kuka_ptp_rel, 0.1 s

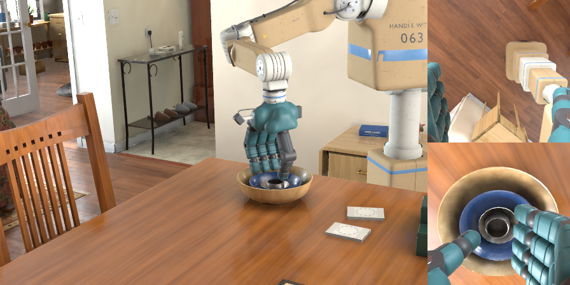R joints -3 73 97 -106 90 -4, 367 -578 89, -1 1 -100, -98 -17 1, 48, tips 0 -41 180, 43 33 184, 14 33 184, -14 33 184, -43 33 184. L joints 24 131 129 -43 85 -55, 283 336 434, 0 1 -100, 0 -100 -1, 156, tips 0 97 180, 43 -93 183, 14 -93 183, -14 -93 183, -43 -93 183. Torso joints 731. Camera 1868 -1067 641, -93 20 -29, 22 97 -4

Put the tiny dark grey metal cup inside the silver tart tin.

R: PTP_REL {A1 -0.52, A2 2.26, A3 0.80, A4 2.17, A5 -0.62, A6 0.69}
R: GRIP(46.6)
R: SET_thumb({thumb_x 0.0, thumb_y 2.0, thumb_z 0.0})
